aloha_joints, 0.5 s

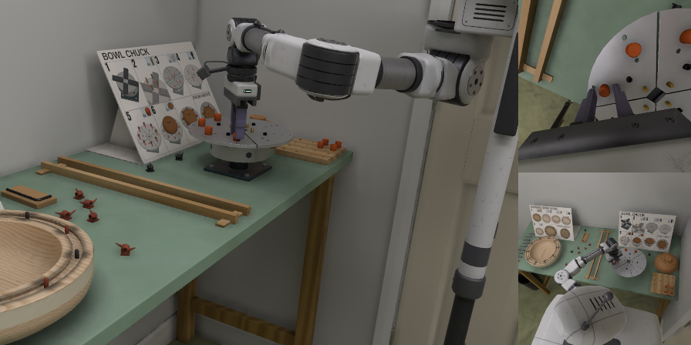R joints -69 94 86 115 -95 -92 91, 677 89 127, 0 0 -100, 69 -72 0, 30. Torso joints 668. Base. Camera 92 1239 468, 39 -86 -32, -90 -44 8
[-1.206, 1.637, 1.503, 2.000, -1.663, -1.602, 1.580, 0.27, 0.668, 0.000, 0.000, 0.000]

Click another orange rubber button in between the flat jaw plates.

[-1.176, 1.656, 1.468, 2.020, -1.696, -1.624, 1.527, 0.27, 0.668, 0.000, 0.000, 0.000]
